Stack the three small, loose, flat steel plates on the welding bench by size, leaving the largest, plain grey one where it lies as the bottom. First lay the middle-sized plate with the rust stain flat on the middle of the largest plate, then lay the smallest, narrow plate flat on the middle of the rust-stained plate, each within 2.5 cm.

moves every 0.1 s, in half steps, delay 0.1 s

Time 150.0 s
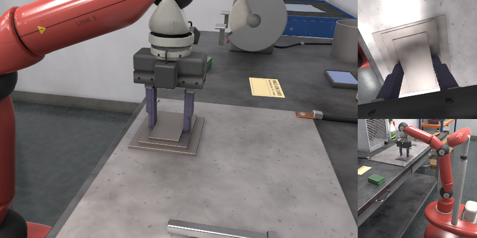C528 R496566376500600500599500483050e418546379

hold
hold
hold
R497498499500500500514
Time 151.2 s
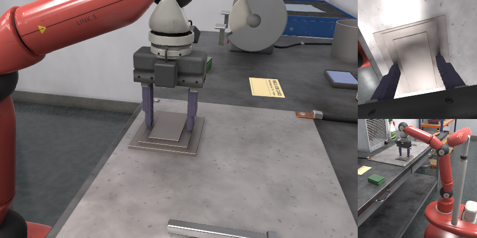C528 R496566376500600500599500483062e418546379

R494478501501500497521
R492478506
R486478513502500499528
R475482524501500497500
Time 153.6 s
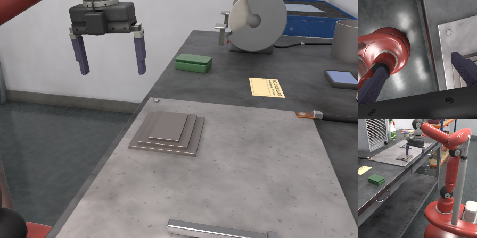C528 R466553406510599504598491483110e395545378

hold
hold
hold
R501500497
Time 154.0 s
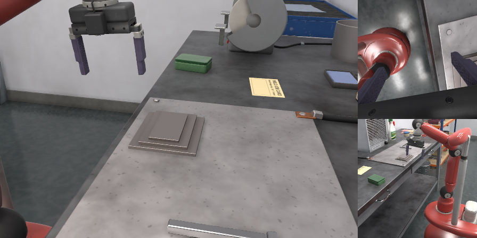C528 R466553406510599504598491483110e394545378

R500500496
hold
hold
hold
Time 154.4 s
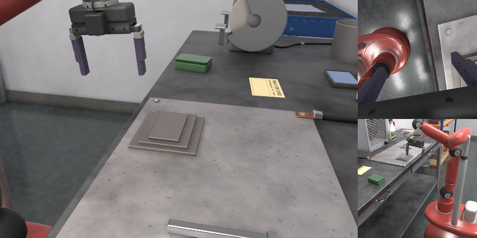C528 R466553406510599504598491483110e394545377

hold
hold
hold
hold
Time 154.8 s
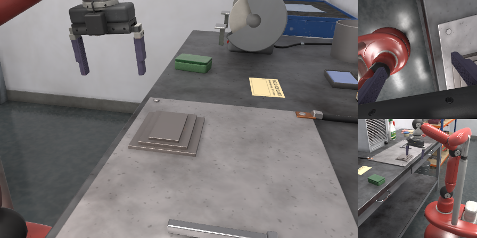C528 R466553406510599504598491483110e394545377

hold
hold
hold
hold
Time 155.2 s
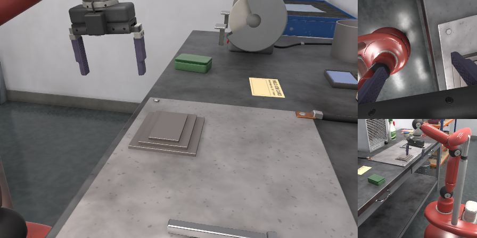C528 R466553406510599504598491483110e394545377

hold
hold
hold
hold
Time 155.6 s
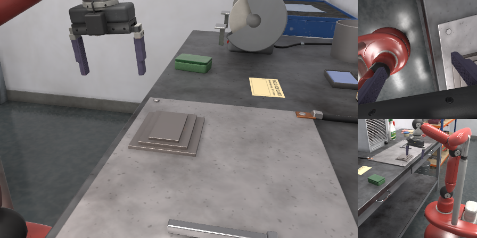C528 R466553406510599504598491483110e394545377

done
